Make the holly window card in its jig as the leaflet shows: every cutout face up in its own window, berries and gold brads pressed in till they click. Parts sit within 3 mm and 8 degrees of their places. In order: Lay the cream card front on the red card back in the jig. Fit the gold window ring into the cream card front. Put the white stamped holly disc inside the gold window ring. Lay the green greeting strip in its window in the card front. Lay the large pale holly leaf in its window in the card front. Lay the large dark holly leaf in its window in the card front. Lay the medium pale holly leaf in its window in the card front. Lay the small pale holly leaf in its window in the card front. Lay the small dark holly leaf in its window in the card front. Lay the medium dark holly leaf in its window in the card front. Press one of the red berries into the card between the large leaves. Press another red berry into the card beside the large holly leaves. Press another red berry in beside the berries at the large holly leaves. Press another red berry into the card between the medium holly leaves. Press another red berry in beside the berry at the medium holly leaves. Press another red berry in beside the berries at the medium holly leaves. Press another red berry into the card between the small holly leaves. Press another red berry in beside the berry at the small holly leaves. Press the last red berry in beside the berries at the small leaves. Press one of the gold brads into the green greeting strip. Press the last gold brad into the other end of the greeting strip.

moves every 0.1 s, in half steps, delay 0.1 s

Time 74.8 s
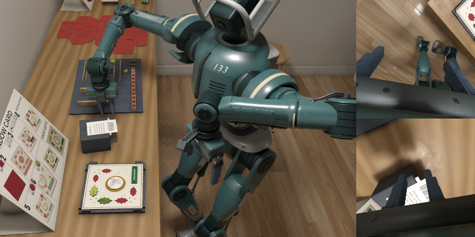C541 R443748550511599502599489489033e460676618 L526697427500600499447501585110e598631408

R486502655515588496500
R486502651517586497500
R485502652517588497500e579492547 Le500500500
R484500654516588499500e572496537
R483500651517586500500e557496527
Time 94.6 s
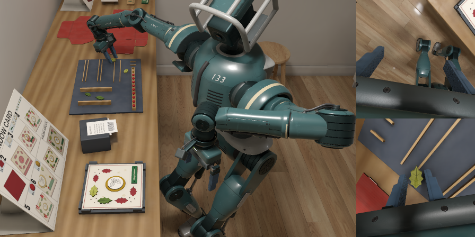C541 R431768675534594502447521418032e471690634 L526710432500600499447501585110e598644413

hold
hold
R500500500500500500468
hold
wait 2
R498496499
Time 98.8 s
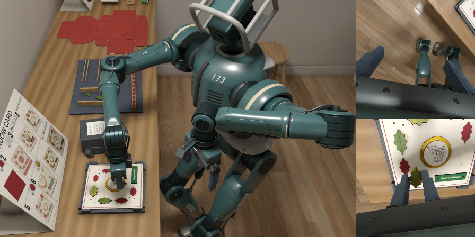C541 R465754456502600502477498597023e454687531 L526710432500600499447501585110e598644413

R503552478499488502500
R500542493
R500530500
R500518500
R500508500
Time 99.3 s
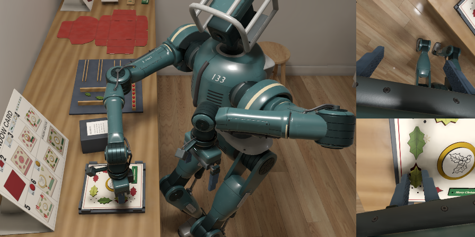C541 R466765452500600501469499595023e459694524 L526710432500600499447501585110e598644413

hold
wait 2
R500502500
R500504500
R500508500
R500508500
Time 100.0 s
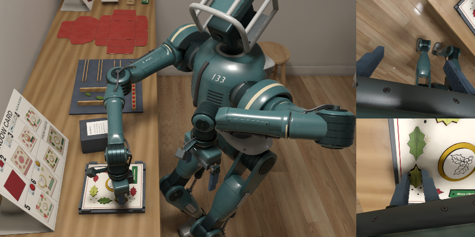C541 R466766452500600501469499595023e459695524 L526710432500600499447501585110e598644413

R500506500
R500504500
R500504500
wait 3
R498504499
R499504497
R501504498
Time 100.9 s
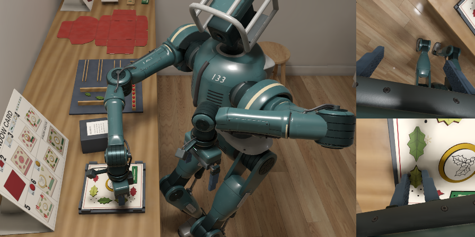C541 R466767451501600501469499595023e460695524 L526710432500600499447501585110e598644413

R502504501
R501504503
R499504502
R497504501
hold
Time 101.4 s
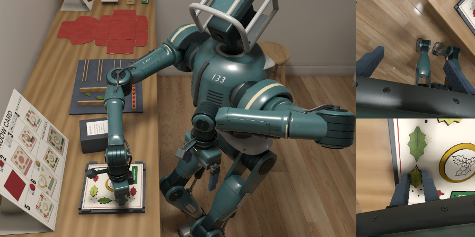C541 R466767451501600501469499595023e460695524 L526710432500600499447501585110e598644413

R500504500
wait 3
R501504503
hold
R499504504
hold
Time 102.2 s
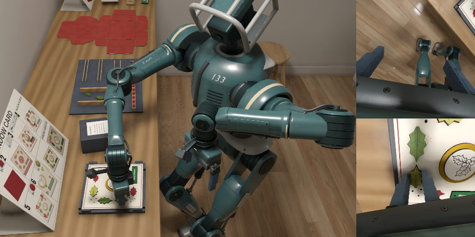C541 R466767451501600501469499595023e459695524 L526710432500600499447501585110e598644413

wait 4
R499504504
hold
R501504506
hold
hold
R499504504
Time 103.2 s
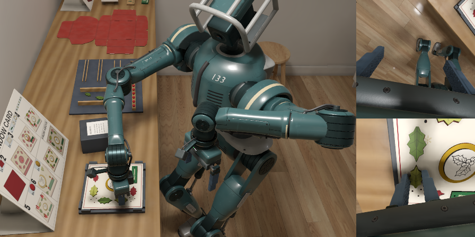C541 R466767452501600500469500595023e459695525 L526710432500600499447501585110e598644413

hold
R501504503
R499504502
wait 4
R502504501
hold
hold
R503504499
hold
hold
R504504498
hold
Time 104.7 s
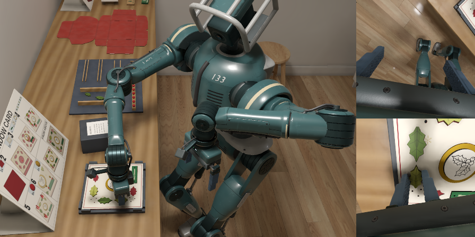C541 R466767452500600501469499595023e460695524 L526710432500600499447501585110e598644413

hold
hold
R503502499500500500514
hold
R501500498
R500498500
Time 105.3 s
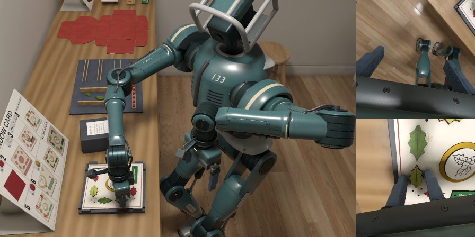C541 R467767451500600502469499595037e460695524 L526710432500600499447501585110e598644413

R500498500
hold
hold
R500490500500500500490
R499478504
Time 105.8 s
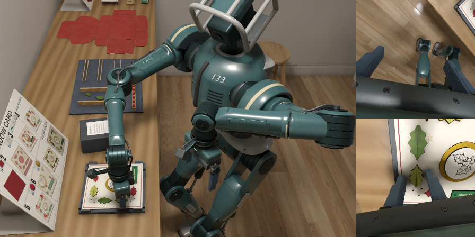C541 R467767451500600501469499595036e460695524 L526710432500600499447501585110e598644413

R496452517500504500500
R491430535498510499500
R482424565500520500500
R476438595501528498500
R469462622501534498500
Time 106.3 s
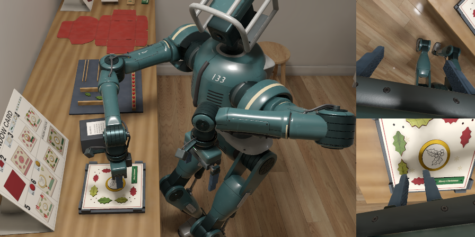C541 R464752462500600501479499598027e453687533 L526710432500600499447501585110e598644413

R467484640500538500500
R467498650501542498500
R469502651501542498500
R472504653503542499500
R475502653503544499500
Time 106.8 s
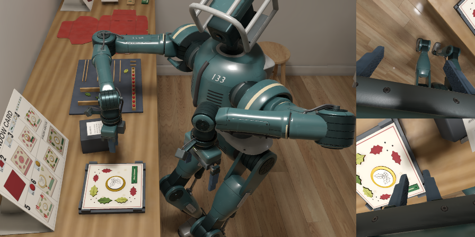C541 R455748499500600500515500599027e441683569 L526710432500600499447501585110e598644413

R479502651501544498500e527494655
R479502653501542498500
R482502650501542498500
R484502650503542499500
R489504650503542499500
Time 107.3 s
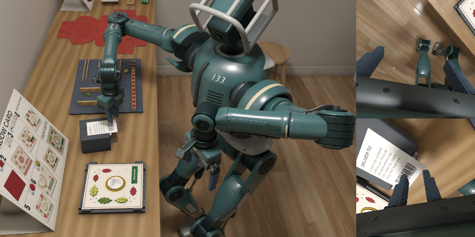C541 R449748539501600500552500586027e451683610 L526710432500600499447501585110e598644413

R491504651500542500500
R492502652500542500500
R493502651501542498500
R496502650501542498500e635512569
R498502651501542498500e631512554
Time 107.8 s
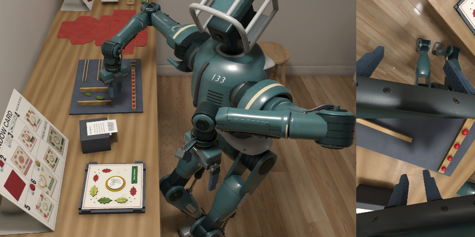C541 R446748579501600500580500560027e482686642 L526710432500600499447501585110e598644413

R499502653502542501500e623510536
R502502652503542499500e606508522
R504504649500542500500e596506513
R506510650500542500500e579504506
R507524645502540501500e558502501
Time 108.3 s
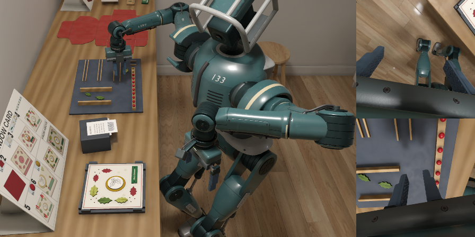C541 R447748620501600499597500524027e513689651 L526709432500600499447501585110e598644413

R510538638503538499500e542504500
R509546611503530499500e523508499
R507546582503522499500
R502538550502514501500
R500530524
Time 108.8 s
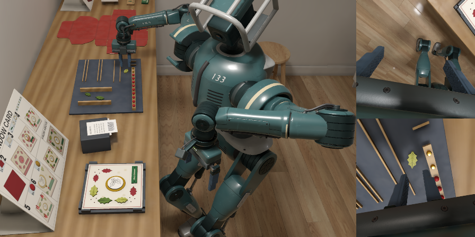C541 R449759650501600500600499496027e523690651 L526710432500600499447501585110e598644413

R500518507500502500500
R499508502
R500502500
hold
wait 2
R498506503
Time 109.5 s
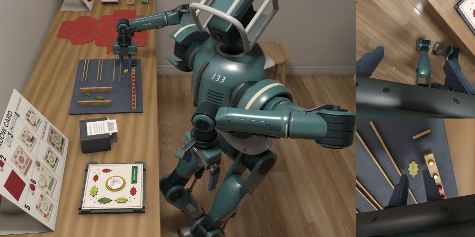C541 R450762652501600500600499495027e523691651 L526710432500600499447501585110e598644413

R497512505
R497516505
R498520503
R499520502
R499518502e496510499
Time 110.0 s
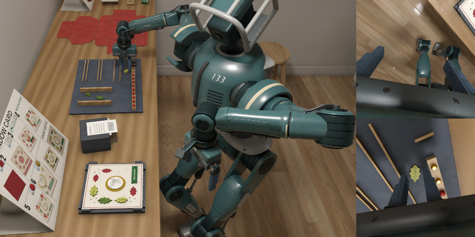C541 R449766653501600500600499495027e521691651 L526710432500600499447501585110e598644413

R500512500
R500508500
hold
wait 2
R500500500500500500473
hold
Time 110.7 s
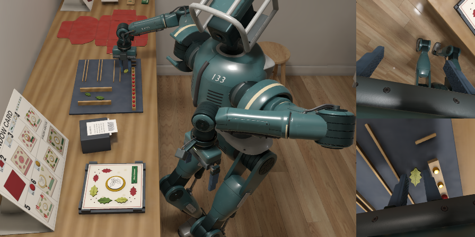C541 R449768653501600500600499495027e521693651 L526710432500600499447501585110e598644413

hold
hold
hold
hold
R500494500
R500486500
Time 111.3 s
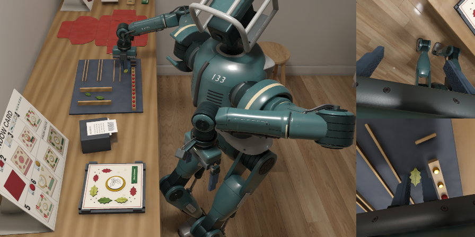C541 R449768653501600500600499495020e521693651 L526710432500600499447501585110e598644413

R500466493500496500500
R501438481500494500500e512486501
R498420457500486500500e512486501
R497424427500476500500e497488501
R494444396501466498500e484492501
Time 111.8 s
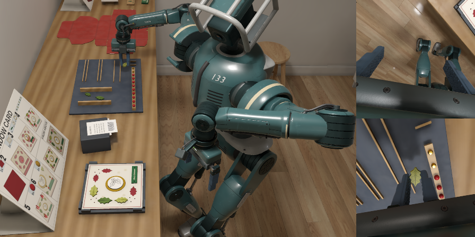C541 R449754646500600500600500503020e523690651 L526710432500600499447501585110e598644413

R493468369500456500500e466494501
R494488353498450499500e447498500
R495496346498448499500e423496496
R496500344498448499500e409498491
R497500345498450499500
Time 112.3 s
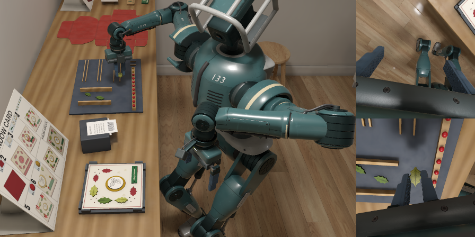C541 R447748610501600501590499544020e512688651 L526710432500600499447501585110e598644413

R496498347500450500500
R497500345500448500500
R498500344498448499500
R498500344498448499500
R497500345497448501500
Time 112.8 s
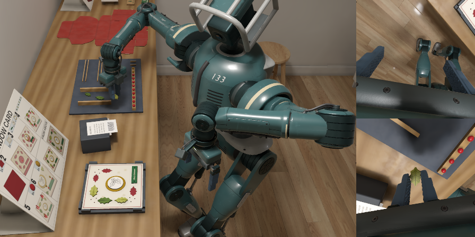C541 R447748568501600501560498580020e478685639 L526710432500600499447501585110e598643413

R500500345497450501500e382488375 Le502500501
R502498346498450499500
R500498345500448500500
R502500346499448502500
R502500346497450501500
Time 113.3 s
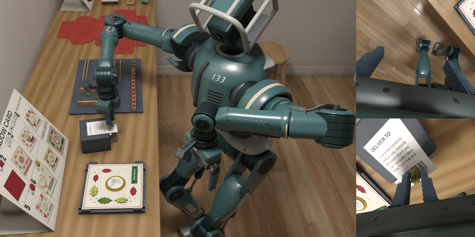C541 R448748527502600502516498599020e448683605 L526710432500600499447501585110e598643413

R502504349497450501500e473498353
R504514357497454501500
R503530379497460501500
R501546411498470499500
R497554444499482502500
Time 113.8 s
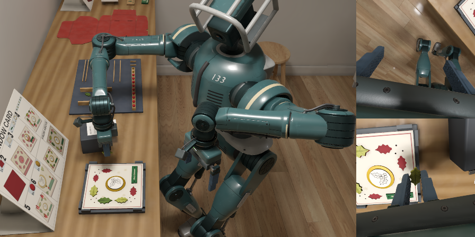C541 R450753490502600501475499597020e442685566 L526710432500600499447501585110e598644413

R497554473499492502500
R496548492499496502500
R497536498
R497524501
R499512502
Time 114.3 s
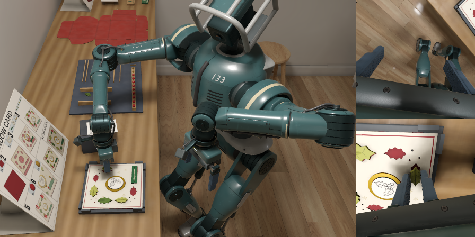C541 R450765485501600501469499595020e443692558 L526710432500600499447501585110e598644413

R499506502
hold
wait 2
R500502500500502500500
R500502500500504500500
R500504500500504500500
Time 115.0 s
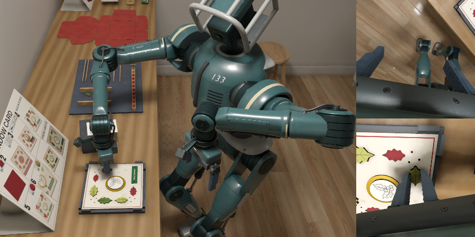C541 R449766485501600501469500595020e443693558 L526710432500600499447501585110e598644413

R500506500
R500506500
R498504499
hold
hold
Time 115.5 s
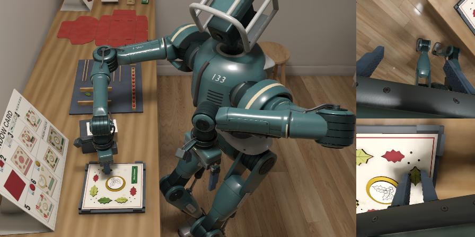C541 R449767485501600501471499596020e443693557 L526710432500600499447501585110e598644413

hold
R497504498
hold
R497502498
hold
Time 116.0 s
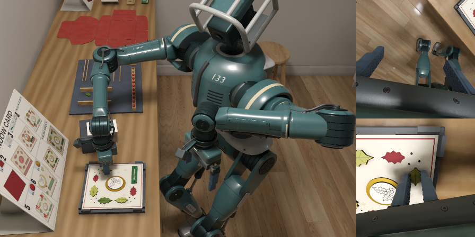C541 R449767485501600501471500596020e443693557 L526710432500600499447501585110e598644413

R498500499
hold
hold
R500500500500500500514
R500500500500500500510
hold
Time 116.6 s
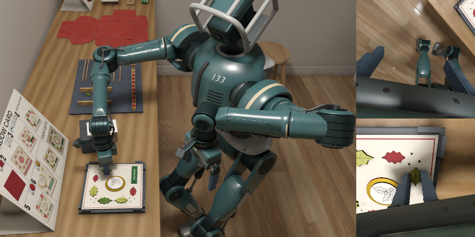C541 R449767484501600501471500596022e443693557 L526710432500600499447501585110e598644413

hold
R500494500
R500486500
R498464506500502500500
R495438518500506500500
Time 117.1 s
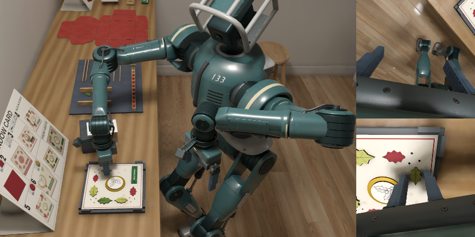C541 R449766484501600501471500596030e443693557 L526710432500600499447501585110e598644413

R487424540500512500500
R478428570500520500500
R469448602501528498500
R460474628501536498500e504482629
R457494643500540500500e516488635
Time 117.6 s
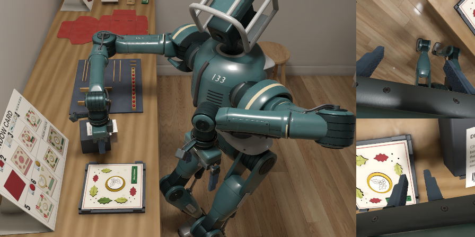C541 R444749499501600501485500599030e441684574 L526710432500600499447501585110e598644413

R456500649502542501500
R455502646503540499500
R454502648501542498500
R454502648500542500500
R455500646502542501500
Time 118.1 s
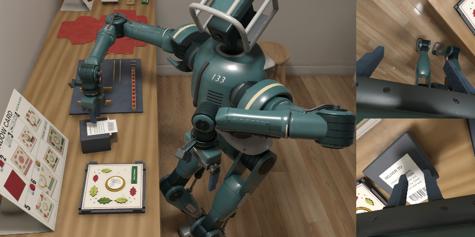C541 R430748542501600500527499596030e454684616 L526710432500600499447501585110e598644413

R454502648502542501500
R453504645502540501500
R452512647502540501500
R454526641502540501500
R461540624502536501500
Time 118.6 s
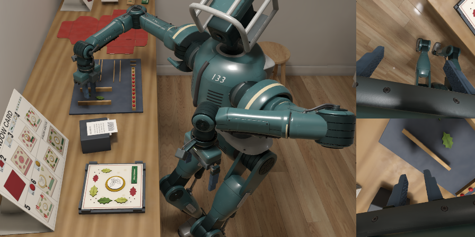C541 R419749578500600501558499581030e469685633 L526710432500600499447501585110e598644413

R470548596502528501500
R479544566500518500500
R487536537500510500500
R494524515502504501500
R498514503
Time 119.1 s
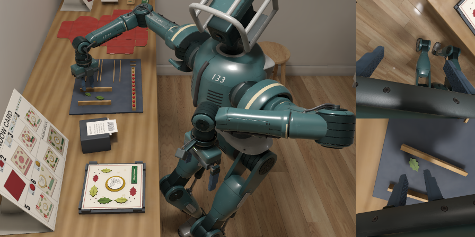C541 R412760601501600501575499566030e475686637 L526710432500600499447501585110e598644413

R500506500
hold
hold
hold
R497506498
R495512497500502500500
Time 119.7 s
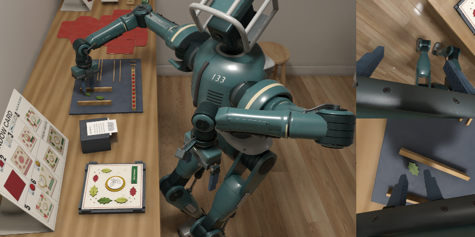C541 R412762601500600502575499566030e474686637 L526710432500600499447501585110e598644413

R497520498
R498524499
R500524500
R502520501
R502514501
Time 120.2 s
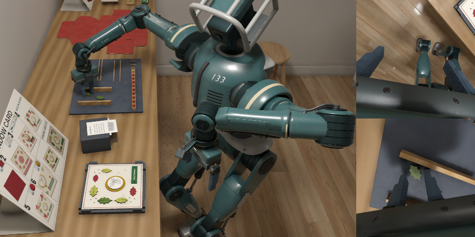C541 R411767601500600502576499565030e472687636 L526710432500600499447501585110e598644413

R500508500
hold
hold
hold
R500500500500500500470
hold
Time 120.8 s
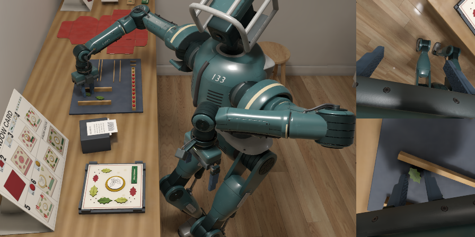C541 R411769601500600501576499565030e472687635 L526710432500600499447501585110e598644413

hold
hold
hold
hold
R500496500
R500488500
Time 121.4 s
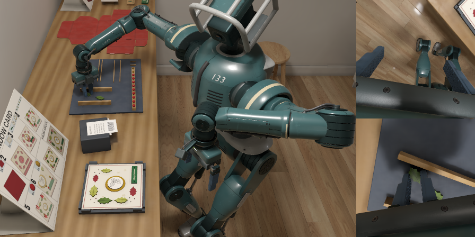C541 R411769601500600501576499565019e472687635 L526710432500600499447501585110e598644413

R502468494
R504440483500502500500
R509424462500508500500
R515420435500514500500
R521436405500518500500
